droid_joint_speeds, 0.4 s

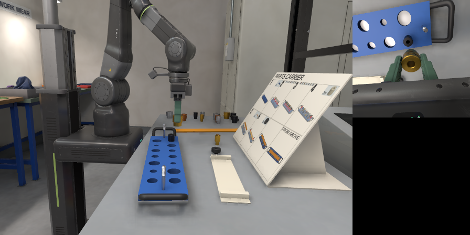R joints 19 17 113 1 49 -21, 344 -162 105, 0 1 -100, -3 100 1, 34. Torso joints 416. Base. Camera 379 -954 264, -5 98 -20, 100 6 2

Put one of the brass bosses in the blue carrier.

[0.35, 0.26, 0.00, -0.02, -0.28, -0.36, 0.78, 0.000, 0.000, 0.000, 0.000]
